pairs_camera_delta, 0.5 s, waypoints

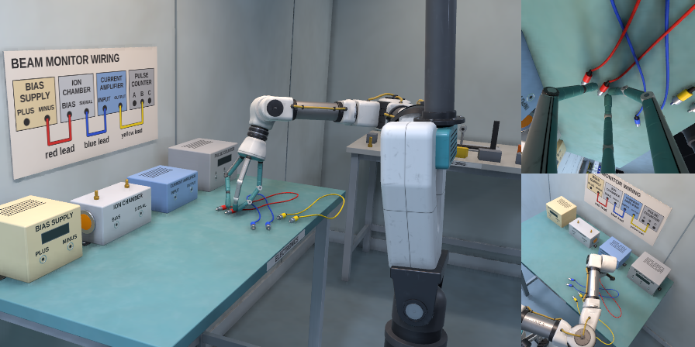R -70 95 1597, -29 96 -2, 75 21 -63, 16, tips 0 -29 200, 6 3 200, -6 3 200. Base. Camera 525, 4 -97 -26

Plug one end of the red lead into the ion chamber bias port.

position x=+0 y=+15 z=+3 rotation rx=+0.0 ry=+0.3 rz=+0.2 grip=+1 thumb thumb_x=+0 thumb_y=+0 thumb_z=+0 index index_x=+2 index_y=+1 index_z=+1 middle middle_x=+1 middle_y=+0 middle_z=+0 | base forward=+0 left=+0 turn_left=+0.0
